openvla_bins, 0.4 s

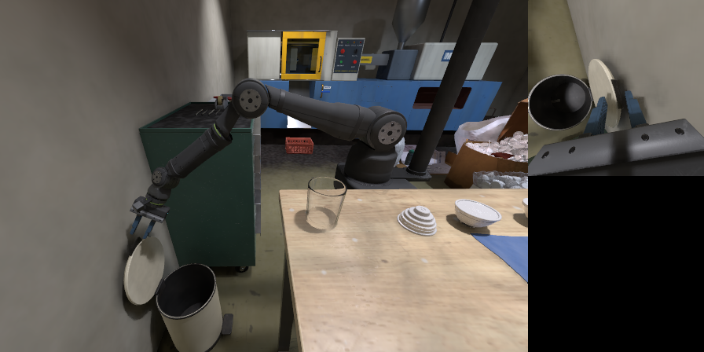R -447 204 727, -47 88 9, -87 -43 -25, 34. Camera 1196, 0 -88 -48

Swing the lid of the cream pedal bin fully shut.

125 133 131 128 128 128 79
